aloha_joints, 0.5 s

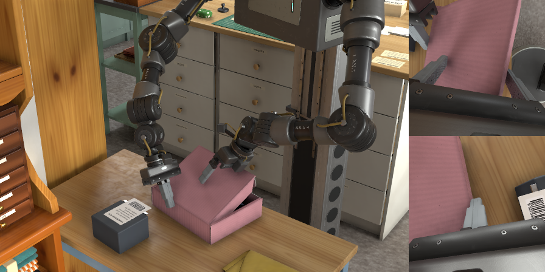R joints 56 2 -99 44 -37 6 34, 545 24 60, 4 50 -86, 100 4 7, 0. L joints 35 31 -84 104 -29 -42 28, 388 53 104, 27 -46 -85, -96 -5 -28, 110. Torso joints 929. Base. Camera 1425 1277 1109, -55 -68 -47, -78 63 0
[0.614, 0.544, -1.463, 1.823, -0.499, -0.733, 0.493, 1.00, 0.970, 0.036, -1.727, 0.764, -0.647, 0.096, 0.596, 0.00, 0.929, 0.000, 0.000, 0.000]

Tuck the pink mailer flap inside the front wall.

[0.619, 0.535, -1.453, 1.790, -0.536, -0.700, 0.531, 1.00, 0.969, 0.031, -1.728, 0.755, -0.649, 0.104, 0.595, 0.00, 0.929, 0.000, 0.000, 0.000]
